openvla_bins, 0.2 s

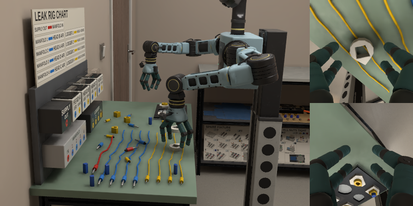R -26 -88 2098, -2 97 25, 76 -15 63, 34, tips 19 -25 131, 19 25 131, -19 25 131, -19 -25 131. L 79 142 1447, -1 97 25, -72 -18 66, 72, tips 19 44 131, 19 -44 131, -19 -44 131, -19 44 131. Base. Camera 542, 2 -97 -25

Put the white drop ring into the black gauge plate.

128 128 128 128 128 128 78 128 128 128 128 128 128 128 128 128 128 128 128 127 136 131 128 128 128 111 128 118 128 128 138 128 128 138 128 128 118 128 128 128 128
